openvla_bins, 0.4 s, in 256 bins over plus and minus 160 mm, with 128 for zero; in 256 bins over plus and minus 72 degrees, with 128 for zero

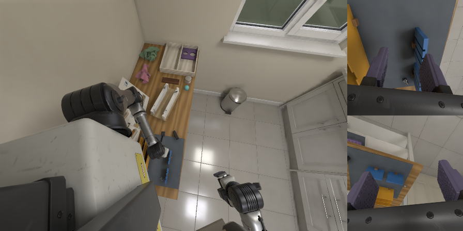R 229 326 534, 0 36 93, 34 88 -34, 94. L -70 233 774, 13 28 95, 93 31 -22, 50. Base. Head 70 69. Camera 1806, 0 -36 -93

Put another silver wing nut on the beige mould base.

128 128 128 128 128 128 255 115 199 101 134 140 160 136 128 128 128 128 128
